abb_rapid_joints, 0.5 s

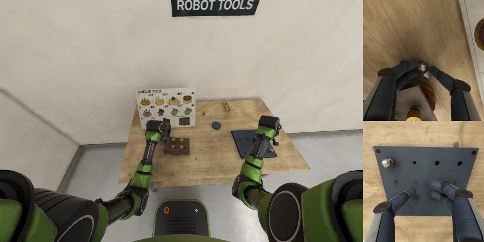R joints 29 15 101 -30 -89 -136, 496 -515 71, 0 0 -100, -17 99 0, 30, tips 0 -24 146, 12 23 146, -12 23 147. L joints -11 7 103 12 -72 162, 557 109 24, 1 1 -100, 88 -48 0, 21, tips 0 20 146, 12 -18 147, -12 -18 147. Torso joints 607. Base. Head 0 52. Camera 109 -1 786, 62 0 -79, 0 -100 0
T_ROB_R: MoveAbsJ [29.2,15.4,101.0,-29.8,-88.7,-135.9], vmax, fine, tool0;
T_ROB_R: g_MoveTo 30.1;
T_ROB_R: Set_thumb [0.0,-24.2,145.7];
T_ROB_R: Set_index [11.5,22.8,146.5];
T_ROB_R: Set_middle [-11.5,23.1,146.8];
T_ROB_L: MoveAbsJ [-10.9,7.3,103.5,11.6,-72.2,162.2], vmax, fine, tool0;
T_ROB_L: g_MoveTo 20.8;
T_ROB_L: Set_thumb [0.0,19.7,145.7];
T_ROB_L: Set_index [11.5,-18.0,146.9];
T_ROB_L: Set_middle [-11.5,-18.4,146.7];
Set_torso [606.8];
Set_base [0.0,0.0,0.0];
Set_head [0.0,51.6];

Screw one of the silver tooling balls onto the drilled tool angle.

T_ROB_R: g_MoveTo 29.9;
T_ROB_R: Set_thumb [0.0,-24.3,145.7];
T_ROB_R: Set_index [11.5,22.9,146.4];
T_ROB_R: Set_middle [-11.5,23.2,146.7];
T_ROB_L: MoveAbsJ [-11.1,7.0,103.1,11.5,-71.5,162.3], vmax, fine, tool0;
T_ROB_L: g_MoveTo 20.5;
T_ROB_L: Set_thumb [0.0,19.8,145.6];
T_ROB_L: Set_index [11.5,-17.7,146.8];
